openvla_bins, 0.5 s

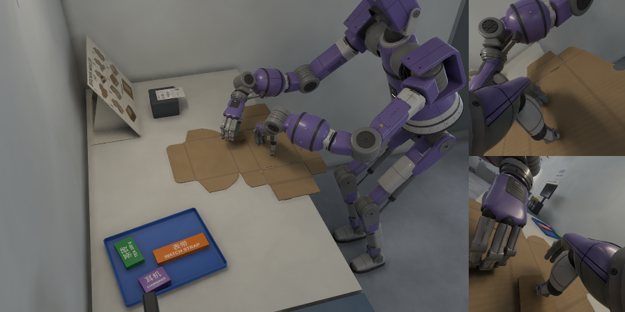R -5 -77 1687, -13 94 31, -31 26 -91, 54, tips 16 13 124, 21 81 125, 4 82 125, -12 83 122. L 126 -37 1675, 1 77 64, 34 60 -73, 62, tips 15 -8 124, 20 -86 125, 4 -85 125, -12 -86 122. Base. Camera 1063, 0 -77 -64

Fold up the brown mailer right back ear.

145 81 108 129 127 129 147 128 127 128 128 128 128 128 128 128 128 128 128 128 128 128 128 128 128 172 128 128 128 129 128 128 128 127 128 128 128 128 128 128 128
